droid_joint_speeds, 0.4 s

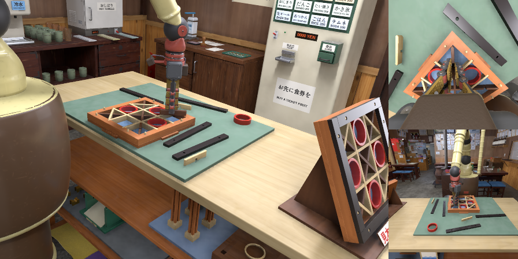R joints 15 16 44 87 1 32 29, 553 -142 76, 0 0 -100, -71 -71 0, 7. Torso joints 282. Base. Camera -249 -889 507, 71 56 -42, 65 -76 8

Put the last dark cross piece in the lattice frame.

[0.00, 0.01, 0.00, 0.00, 0.00, -0.01, 0.00, 1.00, 0.000, 0.000, 0.000, 0.000]
